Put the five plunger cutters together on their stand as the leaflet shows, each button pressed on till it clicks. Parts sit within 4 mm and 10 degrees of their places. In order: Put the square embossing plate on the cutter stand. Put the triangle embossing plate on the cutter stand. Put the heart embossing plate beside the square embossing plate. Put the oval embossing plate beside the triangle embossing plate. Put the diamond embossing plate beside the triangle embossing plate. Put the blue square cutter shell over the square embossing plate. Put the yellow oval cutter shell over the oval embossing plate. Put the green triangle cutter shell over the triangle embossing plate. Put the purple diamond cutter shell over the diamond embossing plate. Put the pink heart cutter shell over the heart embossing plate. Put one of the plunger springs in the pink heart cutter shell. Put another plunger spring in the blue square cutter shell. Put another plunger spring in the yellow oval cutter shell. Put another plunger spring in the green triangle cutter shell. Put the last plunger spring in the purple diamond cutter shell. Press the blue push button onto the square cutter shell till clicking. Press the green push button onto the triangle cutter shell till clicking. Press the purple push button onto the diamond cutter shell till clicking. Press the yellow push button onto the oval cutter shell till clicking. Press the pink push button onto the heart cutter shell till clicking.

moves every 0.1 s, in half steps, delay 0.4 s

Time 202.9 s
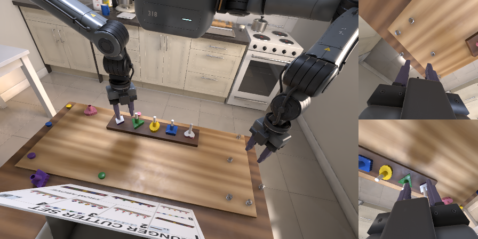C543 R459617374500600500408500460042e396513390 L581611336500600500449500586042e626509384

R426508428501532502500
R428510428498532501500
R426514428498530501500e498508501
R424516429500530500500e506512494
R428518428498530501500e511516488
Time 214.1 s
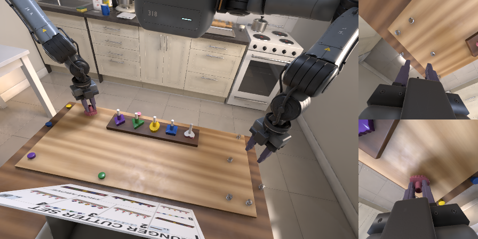C543 R415639407500600500425500434018e361527437 L581611336500600500449500586042e626509384

R502480499500496500500
R508460498500490500500
R529444493500482500500
R554436486502472499500
R573440480502466499500
R585450478500464500500
R594458478500464500500
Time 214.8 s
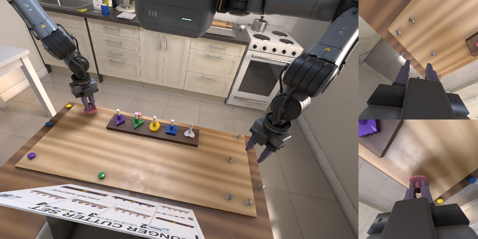C543 R416633407500600500428500430017e361525437 L580611336500600500449500586042e626509384

R597462477500464500500e574482386
R597466477500464500500e585474388 Le502502501
R599472476502464499500e596460396 Le503502503
R599476476502464499500e604460408
R599476476500466500500 Le500496500
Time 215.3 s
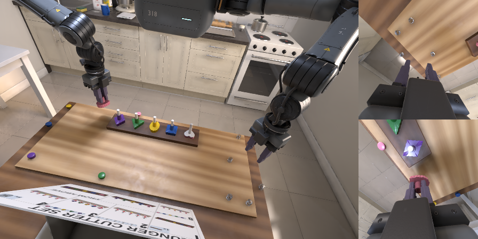C543 R439618401500600500455500411017e375521410 L581611336500600500449500586042e626509383

R601480474499466498500e601482440
R599482476500464500500e610464448
R601482474500464500500e606462457
R603488473499464498500e601482469
R602490478499464498500
